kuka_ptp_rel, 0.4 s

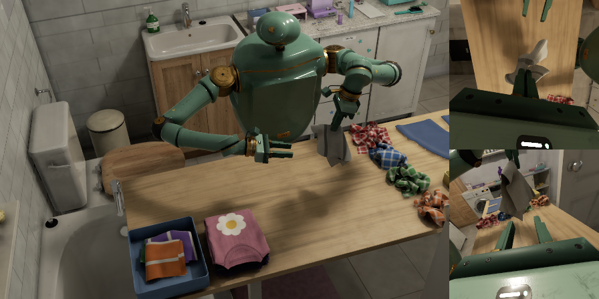R joints 71 65 -64 119 146 -32 -54, 493 -110 222, 26 95 -17, 97 -26 1, 40. L joints 114 17 -70 75 153 -128 6, 533 36 313, -7 -28 -96, -97 26 0, 2. Torso joints 239. Base. Camera 1690 -587 1243, -77 16 -62, 26 96 -7

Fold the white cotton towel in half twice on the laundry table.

R: PTP_REL {A1 4.19, A2 1.13, A3 -4.58, A4 3.01, A5 -5.15, A6 4.00, A7 8.29}
R: GRIP(35.5)
L: PTP_REL {A1 -0.22, A2 1.35, A3 0.31, A4 3.23, A5 -3.02, A6 2.63, A7 7.56}
L: GRIP(3.6)
